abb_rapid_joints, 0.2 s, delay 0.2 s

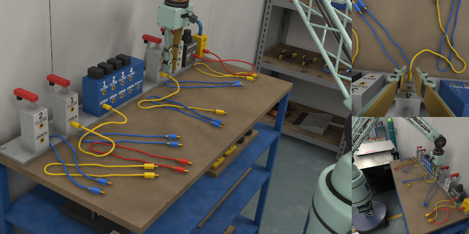R joints 23 45 85 0 50 -21, 845 -348 95, 1 0 -100, 4 100 0, 25. Torso joints 128. Base. Camera -28 1145 823, 42 -77 -48, -85 -52 9
MoveAbsJ [23.1,45.4,84.5,0.1,49.6,-21.0], vmax, fine, tool0;
g_MoveTo 24.5;
Set_torso [128.0];
Set_base [0.0,0.0,0.0];

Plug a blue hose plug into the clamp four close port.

MoveAbsJ [23.7,39.0,93.4,-0.2,47.7,3.8], vmax, fine, tool0;
g_MoveTo 49.5;
Set_base [-0.1,0.0,0.0];
